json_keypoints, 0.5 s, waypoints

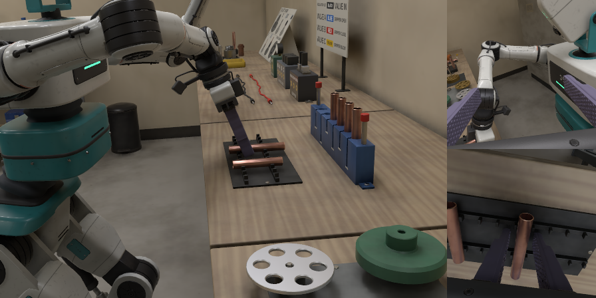R 492 -7 26, 34 5 -94, -17 99 0, 35. L 329 176 390, -26 -94 -21, -96 27 -1, 128. Camera 566 -1045 372, -12 94 -32, 99 10 -6
{"right": {"points": [452.1, -13.1, 138.9, 497.2, -33.6, 26.2, 487.7, 20.6, 26.0]}, "left": {"points": [360.3, 289.0, 414.4, 257.8, 195.6, 388.9, 400.4, 156.0, 390.5]}}

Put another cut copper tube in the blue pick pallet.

{"right": {"points": [450.7, -13.2, 138.5, 494.0, -17.1, 26.2, 490.3, 4.6, 26.1]}}
